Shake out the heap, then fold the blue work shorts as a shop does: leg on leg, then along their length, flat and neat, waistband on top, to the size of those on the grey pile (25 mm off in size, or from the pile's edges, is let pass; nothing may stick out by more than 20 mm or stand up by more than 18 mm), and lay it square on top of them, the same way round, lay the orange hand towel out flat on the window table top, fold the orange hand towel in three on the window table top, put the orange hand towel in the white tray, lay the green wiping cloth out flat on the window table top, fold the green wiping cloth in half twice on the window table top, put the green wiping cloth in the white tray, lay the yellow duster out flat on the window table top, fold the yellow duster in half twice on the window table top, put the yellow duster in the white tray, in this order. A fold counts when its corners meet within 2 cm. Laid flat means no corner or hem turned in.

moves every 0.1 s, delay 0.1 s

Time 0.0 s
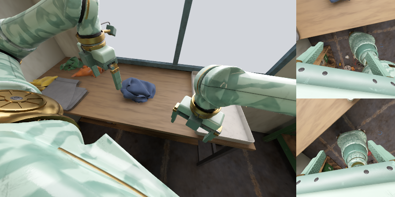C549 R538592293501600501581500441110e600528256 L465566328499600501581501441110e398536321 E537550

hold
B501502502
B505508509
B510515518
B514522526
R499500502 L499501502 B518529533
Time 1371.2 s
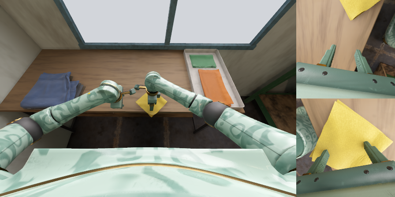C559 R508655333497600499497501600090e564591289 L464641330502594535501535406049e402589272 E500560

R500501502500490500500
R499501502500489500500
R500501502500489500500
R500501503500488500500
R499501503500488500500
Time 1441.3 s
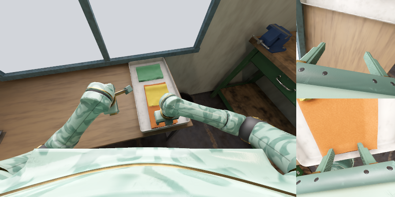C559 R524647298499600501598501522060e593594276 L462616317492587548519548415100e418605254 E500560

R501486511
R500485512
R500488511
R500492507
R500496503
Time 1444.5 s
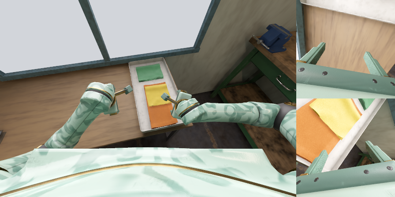C559 R539626320500579561525441577102e609578281 L462616317492587548519548415100e418605254 E500560

R506496506508486495503
R504496506508486495500
R504497506507486496503
R505497507507486496500
R505497507508487495500
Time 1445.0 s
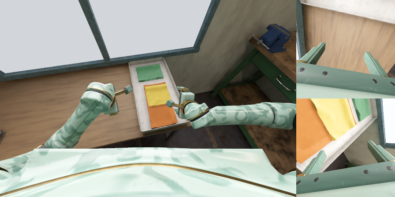C559 R542624324489570571499429570108e616572279 L462616317492587548519548415100e418605254 E500560

R504498505506489496500
R502498503504492497500
R501499501502496499500
hold
hold
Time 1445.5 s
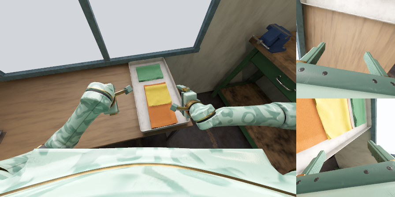C559 R543624326482565574485424563108e621567277 L462616317492587548519548415100e418605254 E500560

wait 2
R500497500 L500497500
R500491500e501502488 L500491500e510497494
R500483500501500500500e501501479 L500484500e514490489
R501477499e500496477 L500477498e517485488
R500472499e500493480 L500472498e523485489
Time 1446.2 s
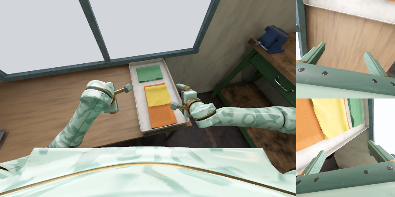C559 R543623328482564574486423563108e621572274 L462615318492588548519548414100e421608253 E500560

R500475500e499490484 L500475500e518484491
R500478500e498489487 L500478501e513482493
R500480500e498488489 L500480500e509481494
R499480499e497488489 L500480499e509481494
R499479499e497489488 L500479499e512482492
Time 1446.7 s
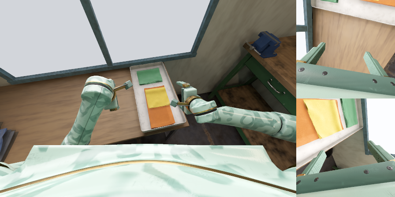C559 R543621330482564574486423563108e621578268 L462614321492588548519548414100e430610251 E500560

R500480500e496490487 L500480500e515482491
R501485500e495492485 L500485500e511481490
R500492500e495498486 L500492500e509487490
R499498499
hold
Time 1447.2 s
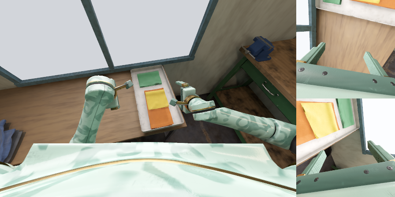C559 R543624332482564574486423563108e618583263 L462616323492588548519548414100e436611248 E500560

hold
hold
hold
hold
hold
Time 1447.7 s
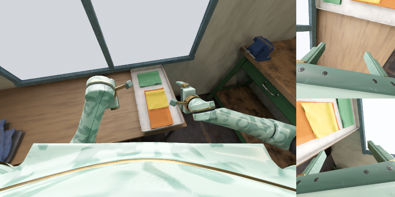C559 R543624332482564575486423563108e618583263 L462616323492587548519548415100e436611248 E500560

hold
hold
hold
hold
hold
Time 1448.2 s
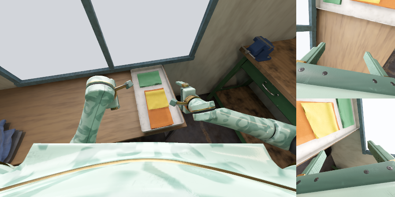C559 R543624332482564575486423562108e618583263 L462616323492587548519548415100e436611248 E500560

hold
hold
hold
hold
hold
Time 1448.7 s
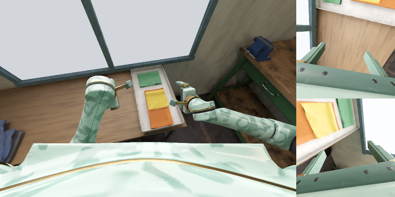C559 R543624332482564575486423563108e618583263 L462616323492587548519548415100e436611248 E500560

done
